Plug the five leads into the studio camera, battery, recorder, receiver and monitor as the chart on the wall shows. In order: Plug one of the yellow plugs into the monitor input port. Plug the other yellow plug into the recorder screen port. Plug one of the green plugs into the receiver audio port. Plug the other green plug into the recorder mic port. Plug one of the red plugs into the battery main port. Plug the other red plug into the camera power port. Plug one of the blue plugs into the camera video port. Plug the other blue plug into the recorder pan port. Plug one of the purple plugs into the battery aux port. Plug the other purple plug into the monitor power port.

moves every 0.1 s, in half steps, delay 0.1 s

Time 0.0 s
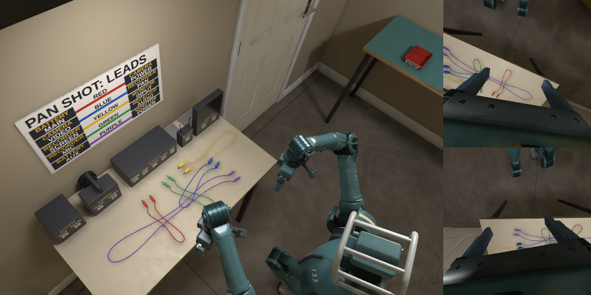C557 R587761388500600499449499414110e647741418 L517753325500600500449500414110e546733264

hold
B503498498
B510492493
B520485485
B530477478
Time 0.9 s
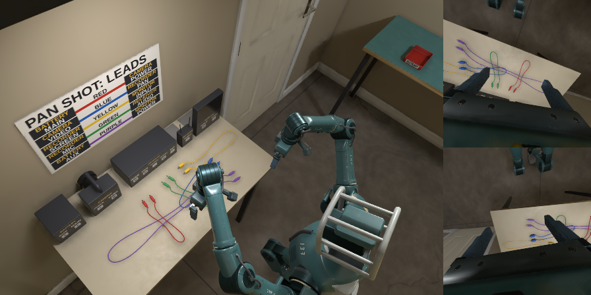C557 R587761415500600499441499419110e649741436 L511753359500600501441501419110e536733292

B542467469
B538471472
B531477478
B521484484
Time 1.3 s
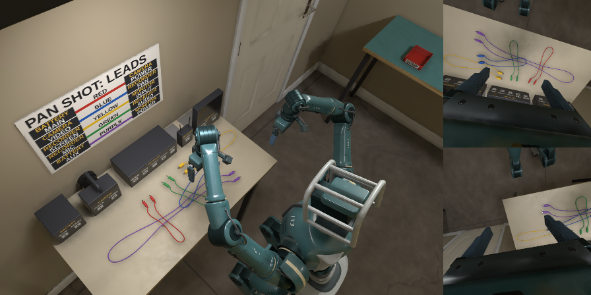C557 R589761441500600499434499425110e654741457 L509753392500600500434500425110e528733324

B511491491
hold
hold
hold
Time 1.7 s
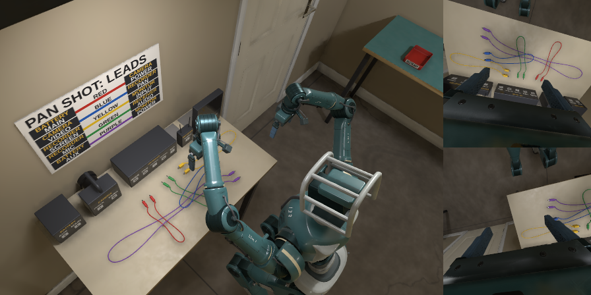C557 R591761447500600499433499426110e656741463 L509753399500600500432500427110e526733335

hold
hold
hold
hold
E500508
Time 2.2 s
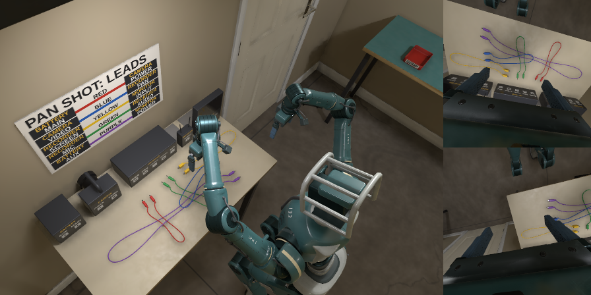C557 R591761446500600499433499426110e656741463 L509753399500600500432500427110e526733334

E500530
E501557
E501574
E501569
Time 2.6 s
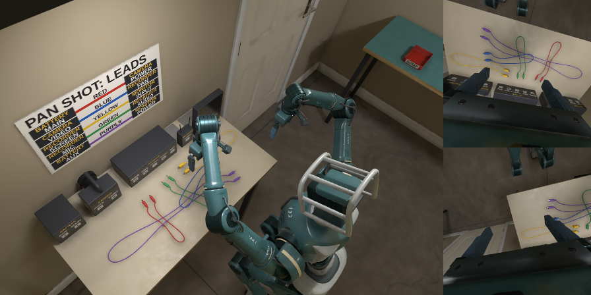C557 R591761446500600499433499426110e656741463 L509753399500600500432500427110e526733334

hold
hold
hold
hold
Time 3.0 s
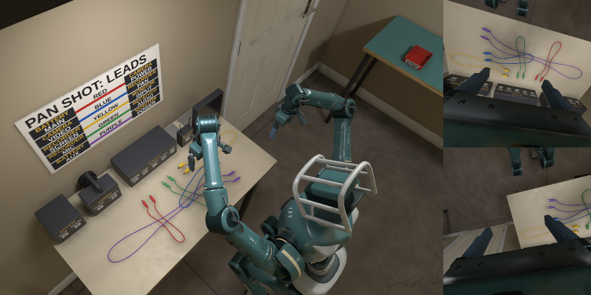C557 R591761446500600499433499426110e656741463 L509753399500600500432500427110e526733334

hold
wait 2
R501506507497516497460e509490492 L497508506500482500460e507492499
R502514514495536494460e519480485 L492518510500462500460e510490499
R505522523488556492460e526472479 L491528514500438500460e504496502
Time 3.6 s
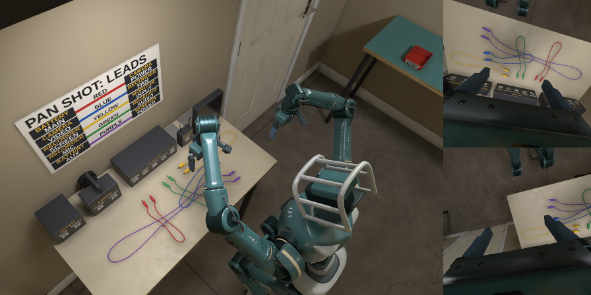C557 R591762447501600499429499429105e656740463 L509754399500600500436500423108e526732334

R504528531483572491460e526484487 L488538516500422500460e498502504
R505532536482580492460e523502501 L486542518500414500460e500504506
R506532533482580495460e525516510 L488540519500414500460
R507530531480580499500e533522513 L488538519500412500466
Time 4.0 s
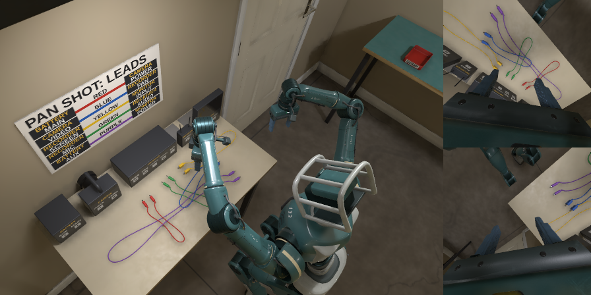C557 R592768453503599487404499471069e661737460 L507761402500600500483500401072e527732335

R508530533480580502500e542528516 L486538518500412500500
R507532534481580503500e546536518 L485540519500414500500e494510511
R504532534481580506500e552538515 L485540519501414501500
R503532533481580509500e559538508 L483540520501412501500
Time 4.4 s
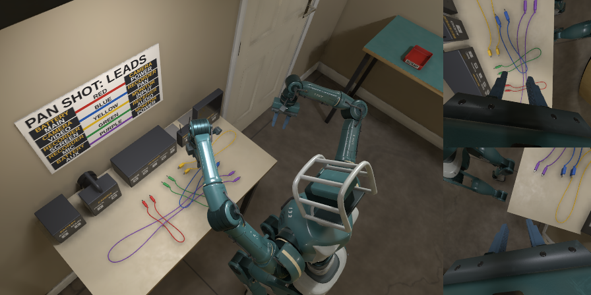C557 R593774460491596474405499530038e670743464 L504769406500600500546500411038e527733338

R504530531484582512500e564542504 L484538518500412500500
R506530533487580515500e568558506 L484538518500412500500
R504530534488580516500e566564504 L484538518500412500500e494516517
R504530534491580517500e561568501 L485540519500412500500e485526516
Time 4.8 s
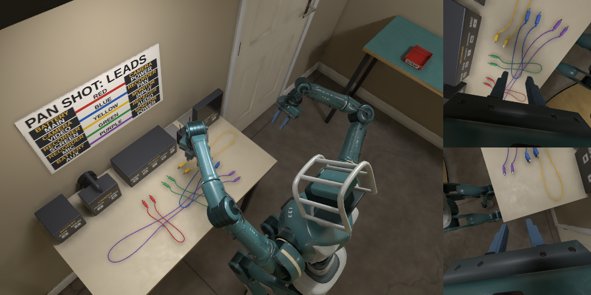C557 R594781468466591475438499579038e683753465 L501778410500600500590500457038e527735341

R506530533494580517500 L485542522501414501500e486526518
R507530534496580520500 L485540522501414501500e488526519
R507528534499578520500 L488536522500414500500
R504524529501564516500 L486536521500412500500e493524522
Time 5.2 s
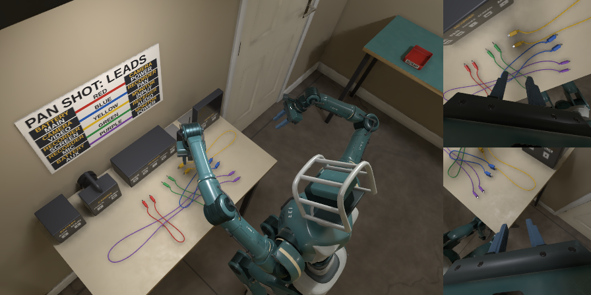C557 R596788475445584497493499600038e695766464 L499786415500600500598501520038e524740345

R503518519501546513500 L485538522500412500500e496524522
R501508510501526507500 L483540520500412500500e495528518
R501502504 L485540519501412501500e492528518
L485540519501412501500e495526518
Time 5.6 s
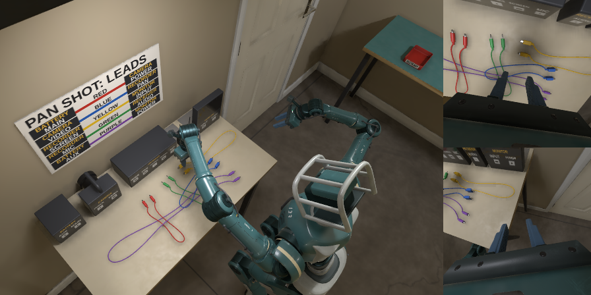C557 R597791479440578518529500596038e700772463 L496794420500600499566500575038e523746350

L486540518500414500500e495530521
L488540519500414500500e497528524
L486540521500412500500e502528526
L486538521500414500500e502534528
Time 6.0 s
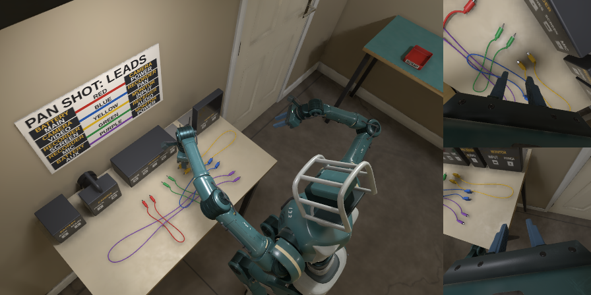C557 R597791479441578519529499596038e700772463 L492804425500600500500500600038e522753356

L486540521500416500500e502538528
L488534519500426500500
L489526515500440500500
L494518508500460500500
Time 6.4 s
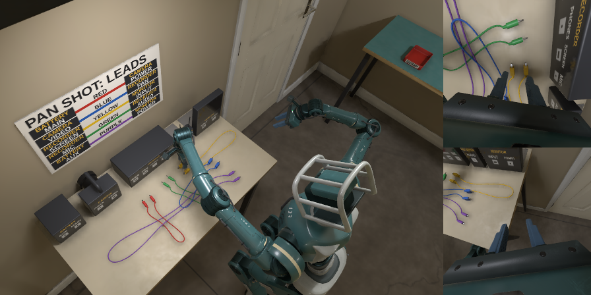C557 R597791479441578518529499596038e700772463 L489811429501600500450501586038e523759361

L496512504500474500500
L497506503500484500500
L499504501500492500500
hold
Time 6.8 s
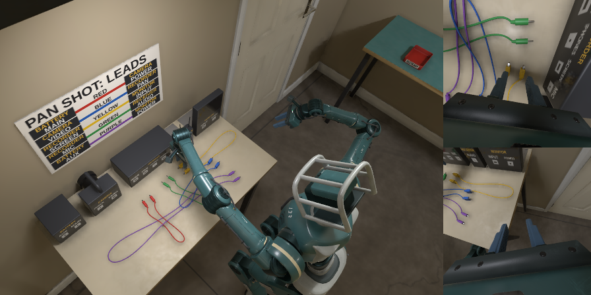C557 R597791479441578518529499596038e700772463 L488814430501600500431501573038e524762363

L499500499
hold
hold
L493514504501500501488
L486530505
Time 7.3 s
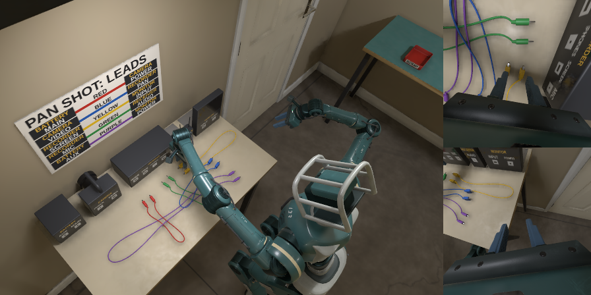C557 R597791479441578518529499596038e700772463 L488814430501600500430501572038e523762363

L484540506
L484538506
L491540505
L497540503
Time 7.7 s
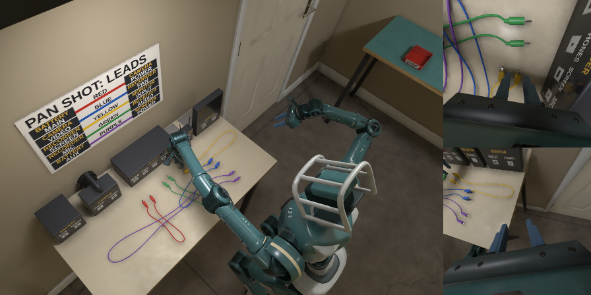C557 R597791479441578518529499596038e700772463 L485821431500600500430500572026e524768366

L500532500
L500518500500498500474
hold
L499502501
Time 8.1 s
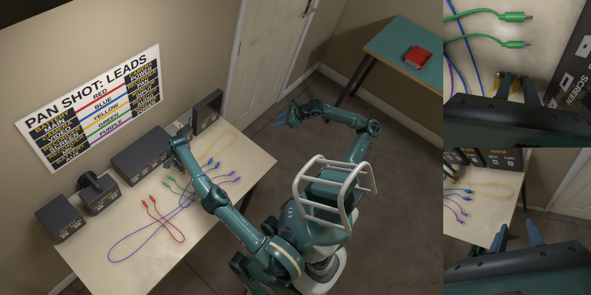C557 R597791479441578518529499596038e700772463 L484828432500600500430500571022e523770366

hold
hold
hold
R497502497497500500496 L501496499
R481504485491502502500 L507478496
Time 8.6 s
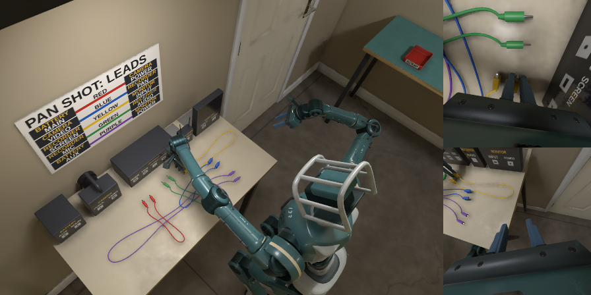C557 R597791479441578518529499596038e700772463 L484828432500600500430500571012e523771366

R462506470483504505500 L515458492501504501500
R444508454477506507500 L527448491505514506500e478444452
R435510446471506510500 L540448493511524509500
R428510439468506510500 L551452500516532512500
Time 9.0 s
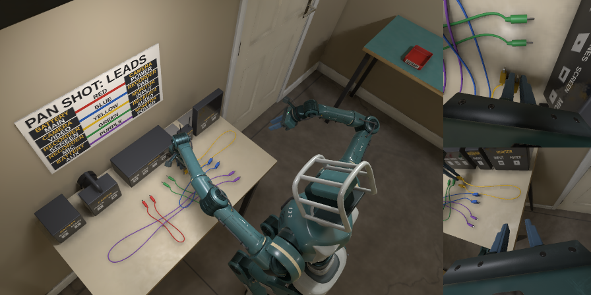C557 R589793474439578511531511594034e696768464 L488821431498600502433497574012e521763361

R418512434464508514500 L563466507525546515500
R410514425461508517500 L573480512532558517500
R405516419458508516500 L577486516538564514500
R402516419460508518500e424472515 L577484516539566510500
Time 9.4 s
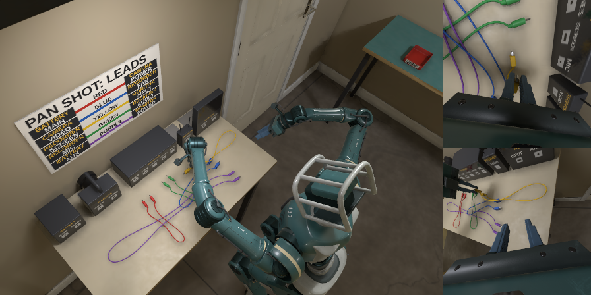C557 R572796459432573495534537586034e684761468 L500813432490597521461477589012e516752345

R403516423460508518500e417474510 L580484516541566503500
R411516429464508517500 L581486515540564499500
R425518444472506514500 L580490516541564495500
R441520462484504509500 L573492515539560492500
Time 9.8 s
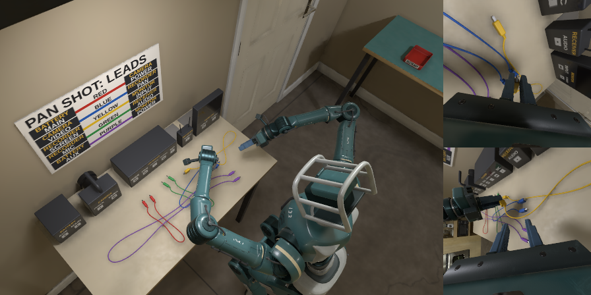C557 R552799443423561480533564570034e667755470 L518810435503586551506449586012e510754332

R457518480 L557492513530548491500
R472514490497500503500 L539494510520534492500
R486508497 L521496505509518495500
R493504498 L506500500503506497500
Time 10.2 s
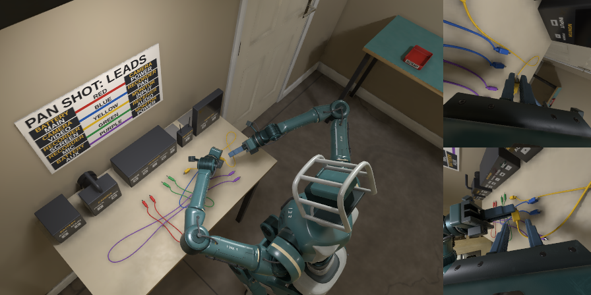C557 R542803437420556477531571563034e655753470 L531808437529571563531430564012e505767328

hold
hold
hold
R492512494
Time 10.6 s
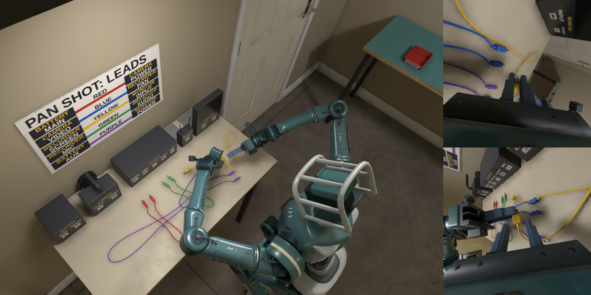C557 R541804437420556477531571564034e655753470 L531808437531571564532429563012e505767327

R481522488
R474524486e465504500
R474520489e469520507
R480514493e477522507
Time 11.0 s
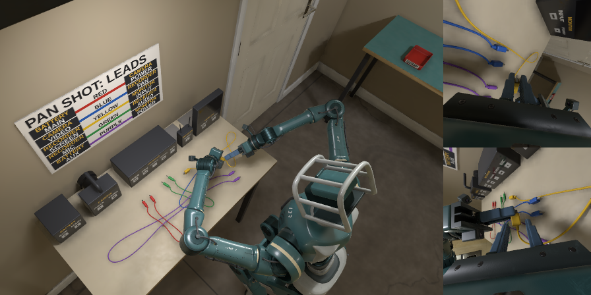C557 R538807435420556477531571564034e649752469 L531808437531571564532430564012e505767327

R487508498500500500466e488516505
R494504500e494510503
Re499504501
hold
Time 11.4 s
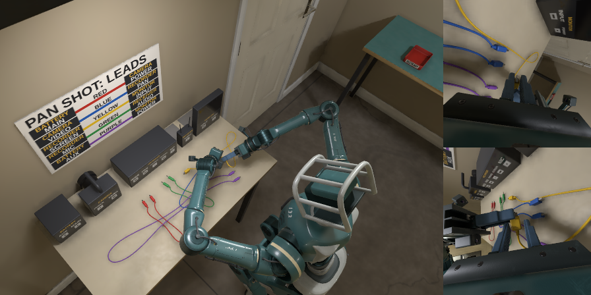C557 R535810434420556477531571564025e646756471 L531808437531571563532430564012e505767327

hold
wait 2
L500498500
L500498500500500500515
L500498500500500500514
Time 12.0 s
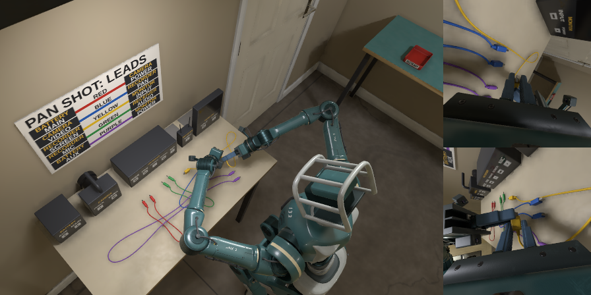C557 R535809434420556477531571564019e646756471 L531808437530571563532430564012e505767327

hold
hold
L497498497
L488482484
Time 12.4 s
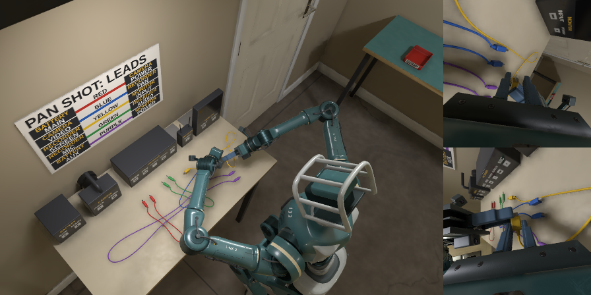C557 R535810434420556477531571564019e646756471 L531808437530571563532430564026e505767327

L477460466500500500512
L469434442
R498500504503502500500 L464420422499500501500
R496502525513506494500 L459432405492506512500
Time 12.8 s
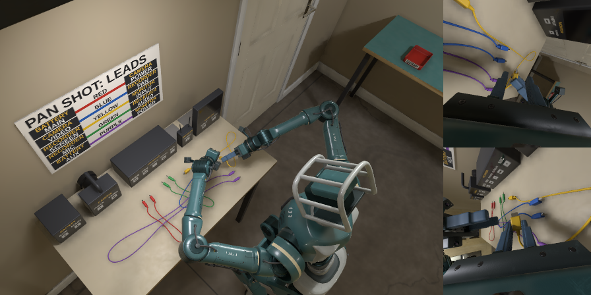C557 R535810434420556477531571564019e646756471 L526797428530571564531430564038e505765320

R492506551526510487500 L454454393485512528500
R488512582541516476500 L447482389481518544500e515478430
R485516603551522470500 L440502384480522556500e518484427
R485518614556526463500e439466466 L440512381486526562500
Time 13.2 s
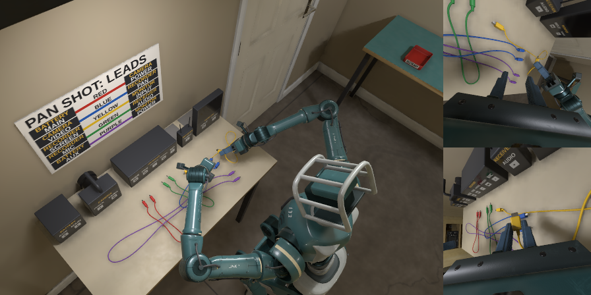C557 R533811447427568498545550574019e643751468 L515789405517582554553446566038e507761304

R483520615554526461500e428486468 L442512380491530565500
R475526609547524465500e419504471 L439510380498536566500
R466532596538518471500e419530479 L437510384503538565500
R463532572522510483500e437542490 L449506406506532554500
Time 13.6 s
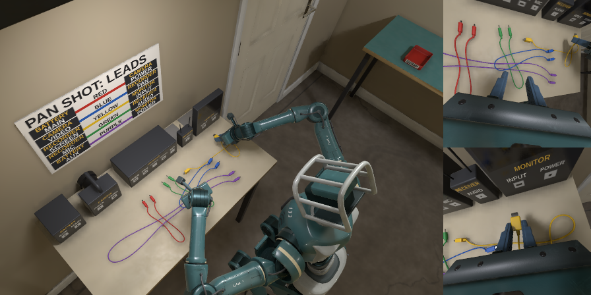C557 R529816471449579536566508575019e629748462 L503792380488585551584481551038e512765283

R467532549 L465504432507524540500
R474518531503502500500 L485500465505514520500
R482508519 L495500488
R488500511
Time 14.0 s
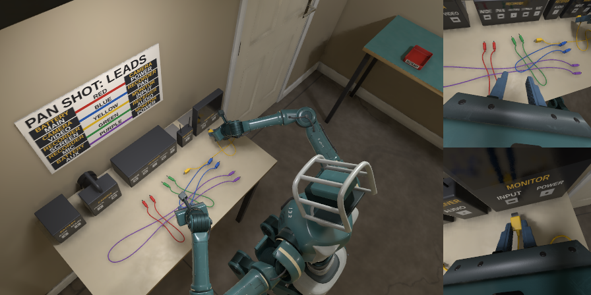C557 R522821481455579543568499573019e618756460 L496792367477579557593501537038e519777267

R491502508
R493500507 L500500500500500500500
hold
hold
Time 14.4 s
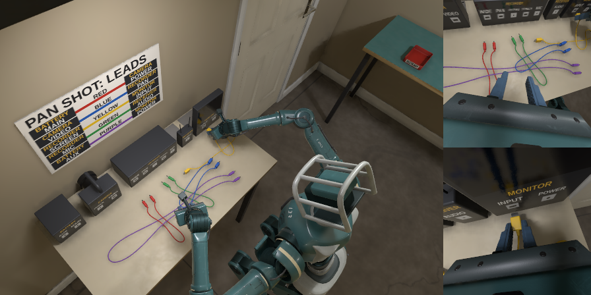C557 R520821482455578543568499573019e617757460 L496792368477579557593501537038e519777267

R499500499
hold
R500500500
R499500501
R493498507
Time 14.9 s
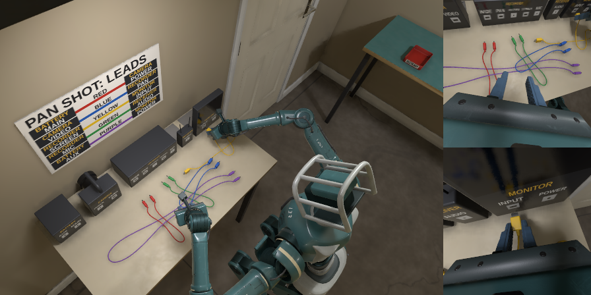C557 R520821482455578543568499573019e617757460 L496792368477579557593501537038e519777267

R487498509
R490500509
R491500508
R493500507
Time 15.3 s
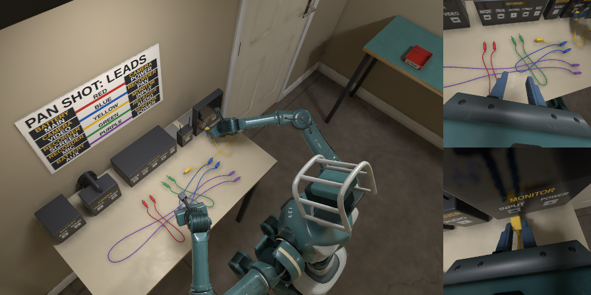C557 R518821484455579543568499573019e615759459 L496792368477579557593501537038e519777267

R494500505
R494500505
R493498507
R491500508
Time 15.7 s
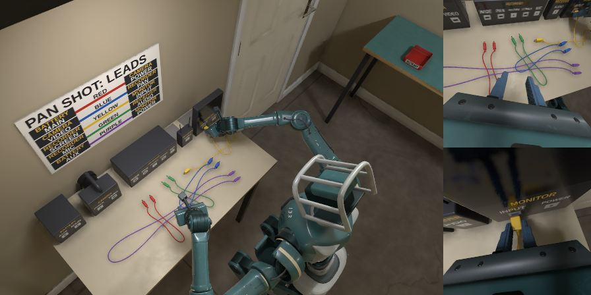C557 R517821485456579542568499573019e614760459 L496792367477579557593501537038e519777267

R490500509
R487500512
R487500515
R490500512
